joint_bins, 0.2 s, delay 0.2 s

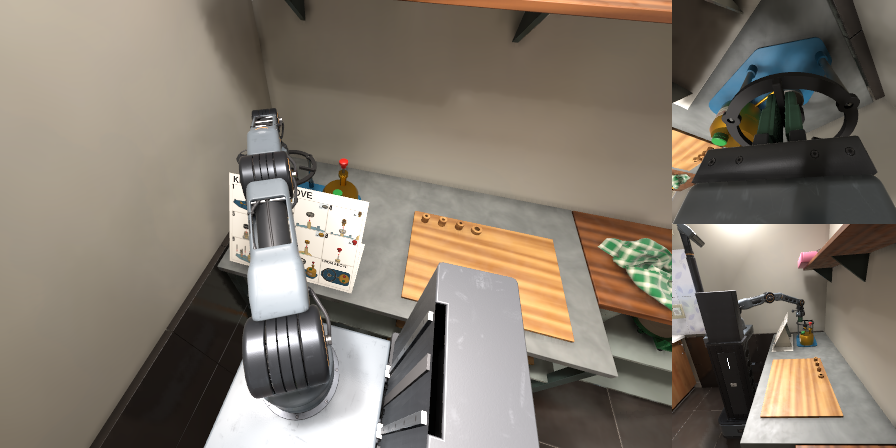R joints 63 71 39 0 70 -120, 347 -568 178, 0 0 -100, 84 -54 0, 8. Torso joints 595. Base. Head -75 52. Camera -41 94 836, 16 -59 -79, -97 -26 0

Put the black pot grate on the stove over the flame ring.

128 128 126 128 129 128 50 128 128 128 128 128 128
